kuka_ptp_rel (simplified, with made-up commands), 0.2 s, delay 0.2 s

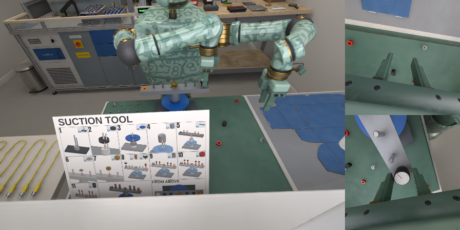R joints 116 -11 -78 91 -123 124 160, 374 125 178, 0 0 -100, -98 18 0, 40. L joints 131 64 -107 107 -115 113 -89, 501 338 145, 1 0 -100, 100 -7 1, 39. Torso joints 195. Base. Camera 986 -5 577, -72 -2 -70, 2 100 -5

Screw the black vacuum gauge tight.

R: PTP_REL {A1 1.46, A2 0.71, A3 -1.45, A4 0.27, A5 3.47, A6 -3.24, A7 -23.23}
R: GRIP(38.9)
L: PTP_REL {A1 -0.09, A2 -0.09, A3 -0.01, A4 -0.06, A5 0.01, A6 -0.06, A7 0.05}
